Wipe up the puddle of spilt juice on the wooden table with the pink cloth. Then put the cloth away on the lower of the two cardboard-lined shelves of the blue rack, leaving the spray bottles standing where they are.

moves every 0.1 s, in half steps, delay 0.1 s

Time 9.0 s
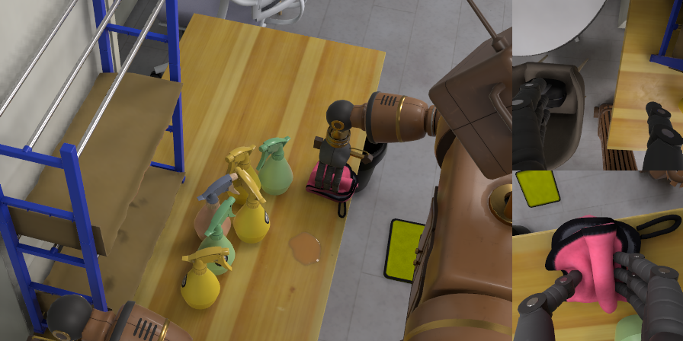C550 R568903583500600500466500406041t500470645i523529647m500529647r477529647e641814550 L436853414500600500526500596126t500576645i523426647m500426647r477426647e518808392

Rt500518495i500491498m500491498r500491498
Rt500523491i500488496m500488496r500488496
Ri500489497r500489497
Ri500490498m500490498r500491498
Rt500512496m500490498r500493499
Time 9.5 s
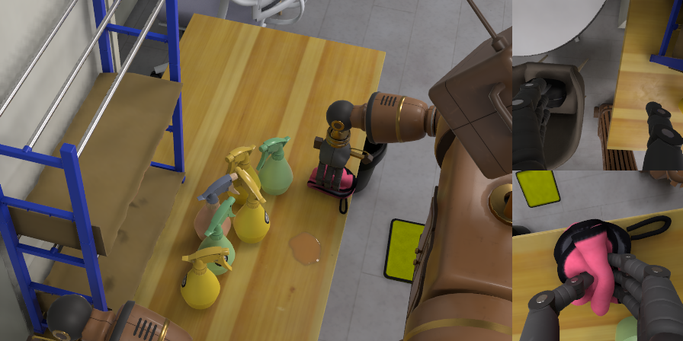C550 R568903583500600500466500406015t500487641i523518644m500520645r477517644e641815550 L436853414500600500526500596126t500576645i523426647m500426647r477426647e517808392

Rt500511496
Rt500510497r500495499
Rt500512496i500493499m500490498r500494499
Rt500513494i500492498m500489497r500493498
Rt500514494m500488497
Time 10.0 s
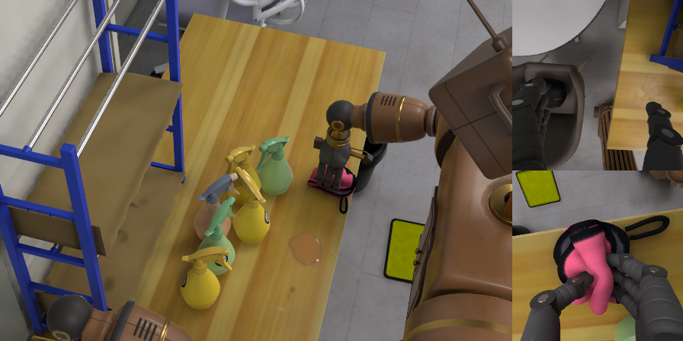C550 R568903583500600500466500406014t500487642i523516645m500519646r477515645e641815550 L436853414500600500526500596126t500576645i523426647m500426647r477426647e517808392

Rt500515493i500491497r500492497
Rm500487497
hold
Rr500493498
hold
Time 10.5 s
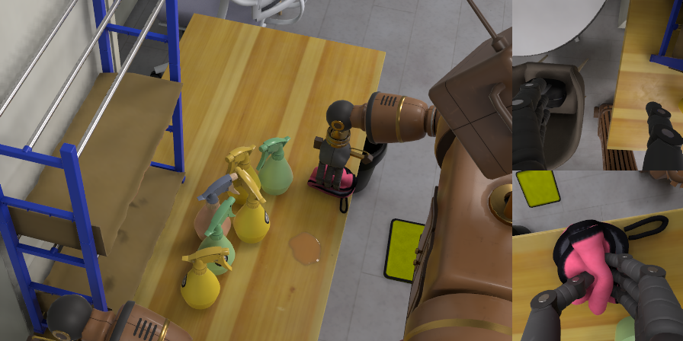C550 R568903583500600500466500406013t500487642i523515645m500518646r477513645e641815550 L436853414500600500526500596126t500576645i523426647m500426647r477426647e517808392

Rr500493498
hold
R500498500
R500490500500498500500
R500482496
